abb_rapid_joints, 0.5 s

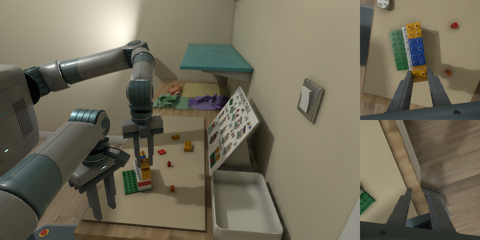R joints 93 47 -87 130 -85 93 -63, 461 -202 897, 0 0 -100, -56 -83 0, 36. L joints 105 16 -102 104 -78 80 13, 542 -2 906, 0 0 -100, 95 31 0, 31. Torso joints 603. Base. Camera 658 -642 1384, 1 90 -44, 100 0 2
T_ROB_R: MoveAbsJ [93.1,47.1,-86.5,130.1,-84.9,92.9,-63.1], vmax, fine, tool0;
T_ROB_R: g_MoveTo 35.6;
T_ROB_L: MoveAbsJ [105.0,16.1,-101.7,103.8,-77.6,79.6,13.1], vmax, fine, tool0;
T_ROB_L: g_MoveTo 30.6;
Set_torso [603.2];
Set_base [0.0,0.0,0.0];

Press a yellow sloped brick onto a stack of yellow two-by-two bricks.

T_ROB_R: MoveAbsJ [93.0,47.1,-86.5,129.9,-84.9,92.9,-63.2], vmax, fine, tool0;
T_ROB_L: MoveAbsJ [103.5,15.9,-102.6,103.7,-79.3,78.5,13.4], vmax, fine, tool0;
T_ROB_L: g_MoveTo 20.4;
